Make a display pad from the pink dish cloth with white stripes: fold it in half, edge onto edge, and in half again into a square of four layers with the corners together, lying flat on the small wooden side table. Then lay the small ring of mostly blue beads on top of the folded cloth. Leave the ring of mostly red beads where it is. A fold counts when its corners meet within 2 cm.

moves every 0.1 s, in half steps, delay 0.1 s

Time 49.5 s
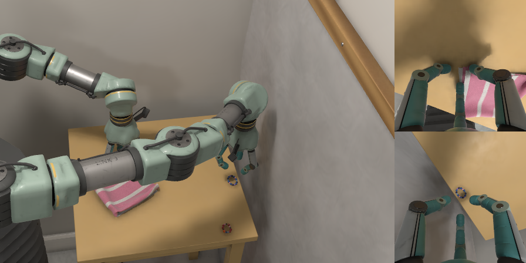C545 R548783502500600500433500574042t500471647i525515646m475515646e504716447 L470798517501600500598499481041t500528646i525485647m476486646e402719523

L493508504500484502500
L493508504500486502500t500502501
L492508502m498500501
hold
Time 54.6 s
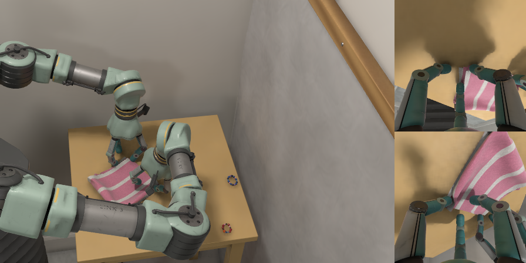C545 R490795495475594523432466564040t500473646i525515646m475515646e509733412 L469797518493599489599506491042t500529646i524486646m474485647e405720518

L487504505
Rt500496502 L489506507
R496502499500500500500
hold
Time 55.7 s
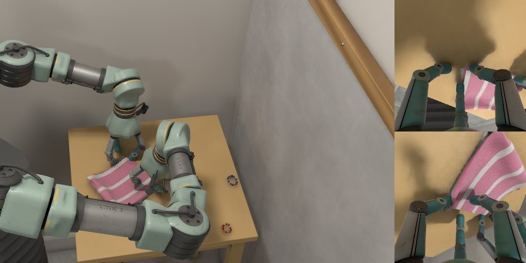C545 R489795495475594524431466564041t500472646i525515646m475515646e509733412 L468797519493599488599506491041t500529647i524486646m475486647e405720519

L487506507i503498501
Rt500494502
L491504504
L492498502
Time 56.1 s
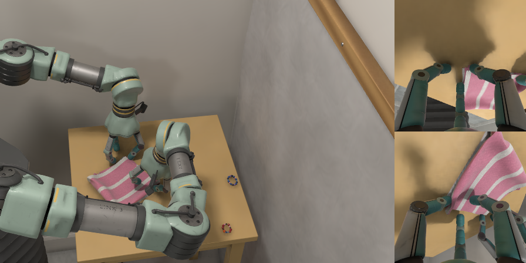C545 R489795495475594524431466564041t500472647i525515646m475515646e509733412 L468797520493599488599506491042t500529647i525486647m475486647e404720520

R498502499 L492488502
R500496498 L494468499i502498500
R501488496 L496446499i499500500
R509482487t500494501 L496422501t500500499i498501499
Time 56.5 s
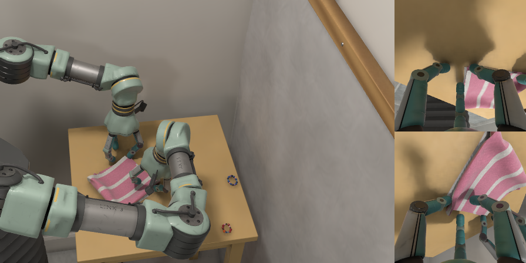C545 R489795495475594523432466564041t500472647i525515646m475515646e509733412 L467795520492599488599507491043t500529648i527484647m475486647e403719521

R516476482 L494404508502498500500
R525466486497502497500t500502499 L493394520505492497500
R532454496494502493500t500504499 L491392529509486496500
R551448508489504490500t500505499 L490392535511482495500
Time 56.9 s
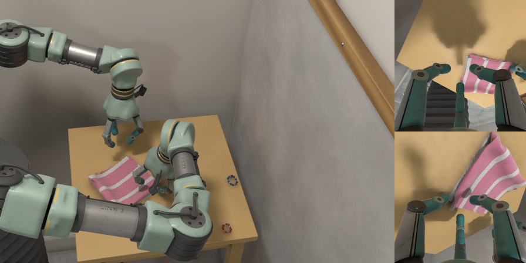C545 R493792493475594523432466565045t500466648i525515646m475515646e510730409 L467780522493599490600506493042t500529647i525485647m475486647e401708525

R571450514487504489500 L491394537511482495500
R591466517486504487500 L492398537511484495500e483442508
R601482519486504487500 L492406533509486496500e487450505
R608494519486504487500 L492422527507488496500
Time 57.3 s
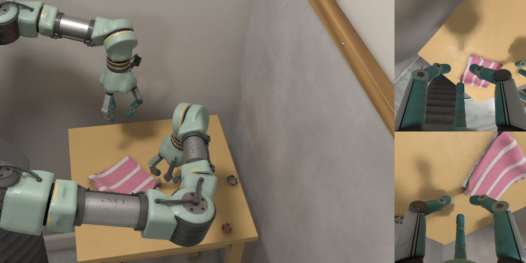C545 R505784495482597517431475568041t500471647i525515646m475515646e512724414 L466761529497600496600503504042t500529647i525485646m475486647e397695529

R608496519486504487500 L493442520505490497500
R608496519486504485500 L494468510
R606496520486504485500 L497484503
R604496520488504484500
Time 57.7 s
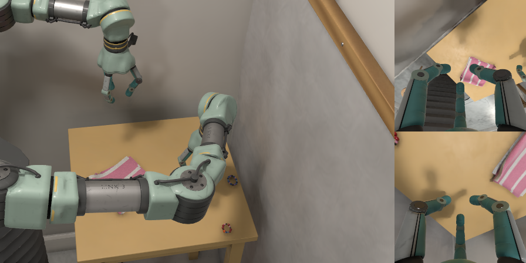C545 R525784498490599509432486572041t500471647i525515646m475515646e511719425 L466750533499600500599501511042t500529647i525485646m475486647e395688530

R595498518488504486500
R577498512491504488500
R556496509494504491500
R530496503496502493500
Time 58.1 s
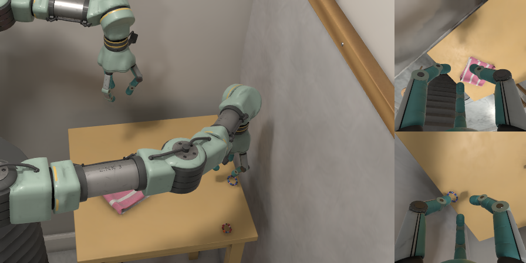C545 R543784502497600501433497574041t500471647i525515646m475515646e506716441 L466750533499600500599501511042t500529647i525485646m475486647e395688530

L496498499
hold
hold
hold
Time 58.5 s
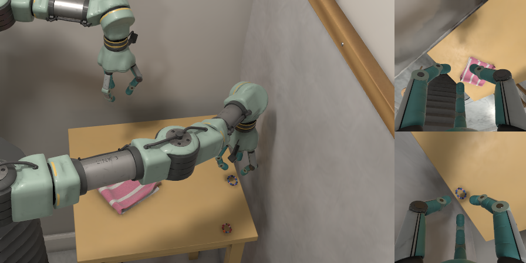C545 R548784502500600500433500575041t500471647i525515646m475515646e504716447 L466750533499600500599501511042t500529647i525485646m475486647e395688530

hold
R493496498
R491496496
hold
hold
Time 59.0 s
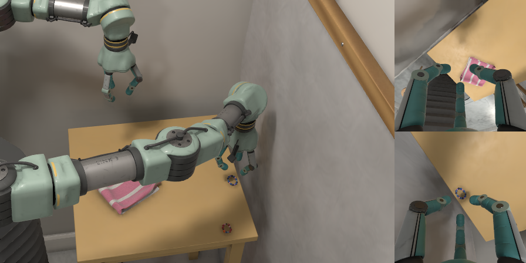C545 R547784502500600500433500575041t500471647i525515646m475515646e504716447 L466750533499600500599501511042t500529647i525485646m475486647e395688530

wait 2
Rt500499500i501501501m499501501
Rt500488504i510506504m489506504
Rt500471505i526515505m473515505
Rt500455501i538522501m462522501
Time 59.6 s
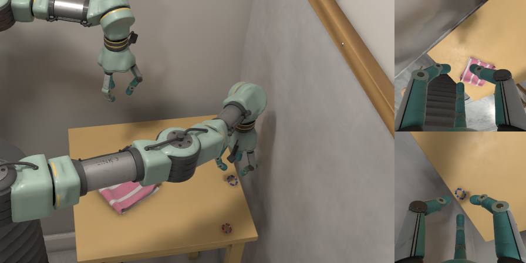C545 R547784502500600500433500575047t500469648i527516648m473516647e504716446 L466750533499600500599501511042t500529647i525485646m475486647e395688530

Rt500460497i536521497m464521497
Rt500475495
Rt500489496i511506496
Rm496502498
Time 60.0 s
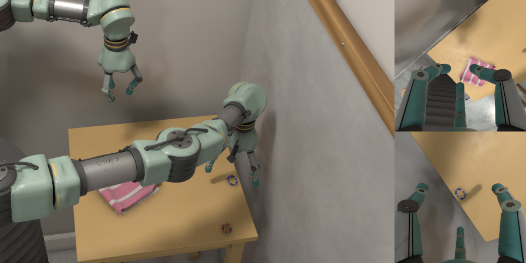C545 R547784502500600500433500575139t500422648i567539648m433539648e504716446 L466750533499600500599501511042t500529647i525485646m475486647e395688530

hold
hold
hold
Rt500510500i494497500m506497500
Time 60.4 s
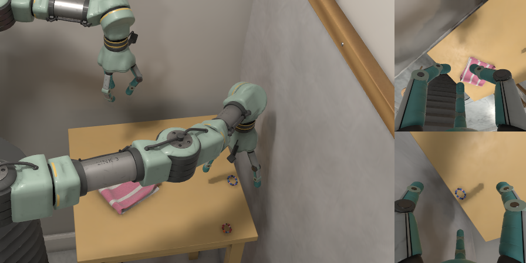C545 R547784502500600500433500575142t500418646i571541646m429541647e504716446 L466750533499600500599501511042t500529647i525485646m475486647e395688530

Rt500514500i489494500m511494500
Rt500513500i490494500m510494500
Rt500508500i490494500m509494500
Rt500505501i490494500m510494500
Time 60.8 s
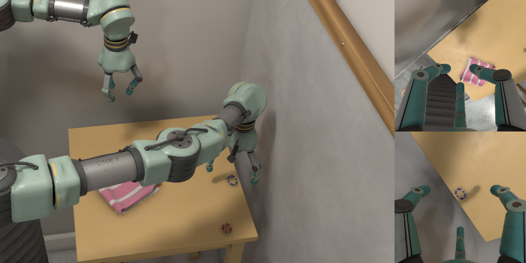C545 R547784502500600500433500575122t500432646i560535647m440535647e504716446 L466750533499600500599501511042t500529647i525485646m475486647e395688530

Rt500505500i490494500m510494500
Rt500505500i490494500m510495500
Rt500506500i490494500m510495500
Rt500507500i490494500m510494500
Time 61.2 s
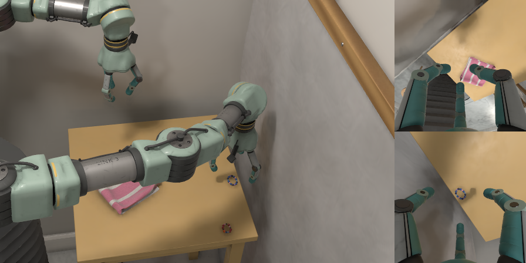C545 R547784502500600500433500575100t500438647i548528647m451528647e504716446 L466750533499600500599501511042t500529647i525485646m475486647e395688530

Rt500508500i490494498m510494499
Rt500509500i490494494m510494495
Rt500509500i490494490m510494491
Rt500508500i492496491m510494488
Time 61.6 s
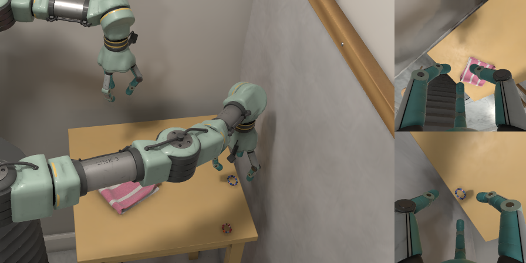C545 R547784502500600500433500575074t500448647i536520643m464521644e504716446 L466750533499600500599501511042t500529647i525485646m475486647e395688530

Rt500511494i496498494m504498494
Rt500512491i497498495m503498495
Rt500512489i498499497
Rt500508495i498499498m503498498
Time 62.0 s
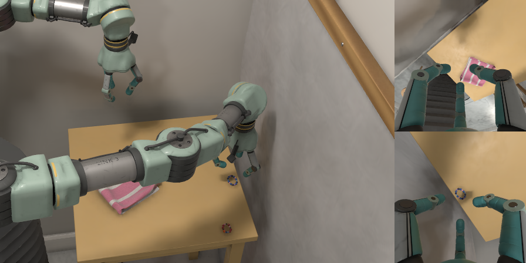C545 R547784502500600500433500575054t500462640i529517634m471517635e504716446 L466750533499600500599501511042t500529647i525485646m475486647e395688530

Rt500504501i494496497m507496496
Rt500497503i500500499m500500499
Rt500500497i501501500
Ri503502501
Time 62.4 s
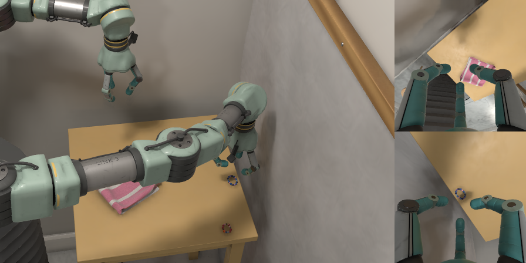C545 R547784502500600500433500575046t500466639i526515632m475515632e504716446 L466750533499600500599501511042t500529647i525485646m475486647e395688530

hold
R495502497t500501498
R495516497
R493534498501500498500
R494544499
